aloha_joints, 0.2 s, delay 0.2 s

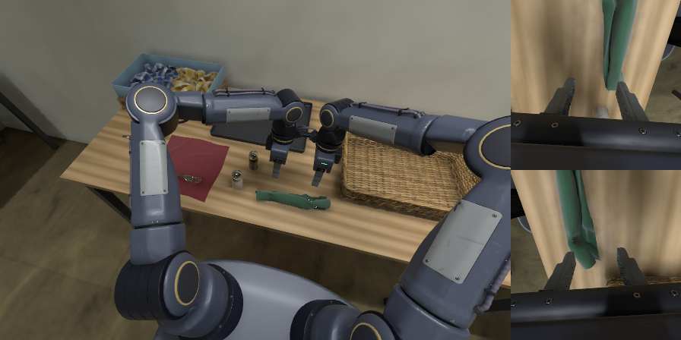R joints -2 49 27 87 -37 70 -45, 478 -63 112, -14 1 -99, 99 0 -14, 55. L joints 13 61 56 87 -59 84 -32, 476 60 111, -14 1 -99, -99 1 14, 55. Torso joints 568. Base. Head 15 55. Camera 44 19 711, 55 15 -82, 26 -97 0
[0.232, 1.062, 0.975, 1.510, -1.033, 1.467, -0.564, 0.50, -0.029, 0.855, 0.469, 1.513, -0.649, 1.215, -0.792, 0.50, 0.568, 0.000, 0.000, 0.000, 0.263, 0.959]

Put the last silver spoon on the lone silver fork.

[0.244, 1.043, 0.981, 1.522, -1.038, 1.455, -0.565, 0.50, -0.035, 0.835, 0.469, 1.531, -0.656, 1.205, -0.780, 0.50, 0.568, 0.000, 0.000, 0.000, 0.265, 0.959]
